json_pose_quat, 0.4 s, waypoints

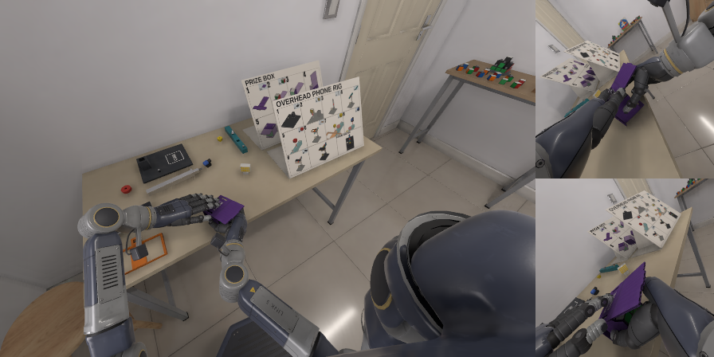R 478 -6 42, 85 44 -31, 46 -89 0, 62, tips 15 12 124, 23 89 126, 7 89 125, -10 41 61, -22 40 55. L 465 85 37, 6 -18 -98, -30 93 -19, 31, tips 55 -104 74, 27 -146 92, 4 -154 101, -18 -145 97, -40 -123 85. Base. Camera 105 -27 603, 61 -24 -75, -36 -93 0
{"right": {"position": [0.478, -0.006, 0.042], "rotation": [0.139, -0.786, -0.190, -0.571], "gripper": 0.062, "thumb": [0.015, 0.012, 0.124], "index": [0.023, 0.089, 0.126], "middle": [0.007, 0.089, 0.125], "ring": [-0.010, 0.041, 0.061], "little": [-0.022, 0.040, 0.055]}, "left": {"position": [0.465, 0.085, 0.037], "rotation": [0.014, -0.155, 0.983, -0.093], "gripper": 0.031, "thumb": [0.055, -0.104, 0.074], "index": [0.027, -0.146, 0.092], "middle": [0.004, -0.154, 0.101], "ring": [-0.018, -0.145, 0.097], "little": [-0.040, -0.123, 0.085]}, "base": [0.000, 0.000, 0.000]}

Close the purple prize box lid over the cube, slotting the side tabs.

{"right": {"gripper": 0.061, "index": [0.023, 0.088, 0.126], "little": [-0.021, 0.040, 0.054]}, "left": {"position": [0.464, 0.084, 0.035], "rotation": [0.013, -0.154, 0.984, -0.087], "gripper": 0.028, "index": [0.027, -0.142, 0.098], "middle": [0.005, -0.152, 0.104], "ring": [-0.018, -0.144, 0.097], "little": [-0.039, -0.122, 0.086]}}
